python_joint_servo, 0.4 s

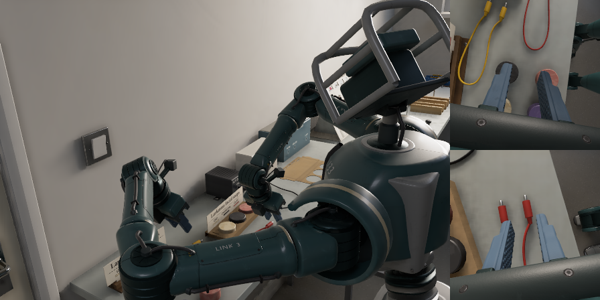R joints 106 20 -126 109 -85 87 -3, 384 -175 911, -4 -50 -87, -100 8 0, 28. L joints 88 53 -81 100 113 -77 -48, 461 158 1040, -3 -50 -86, -100 7 0, 32. Torso joints 406. Base. Camera -174 842 1604, 54 -75 -37, -82 -57 -4
right.servo_j([1.850, 0.348, -2.194, 1.897, -1.491, 1.523, -0.054])
right.gripper.move(0.028)
left.servo_j([1.543, 0.931, -1.413, 1.752, 1.965, -1.345, -0.838])
left.gripper.move(0.032)
torso.move(0.406)
base.move(0.000, 0.000, 0.000)

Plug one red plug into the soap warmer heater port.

right.servo_j([1.823, 0.363, -2.224, 1.908, -1.535, 1.498, -0.031])
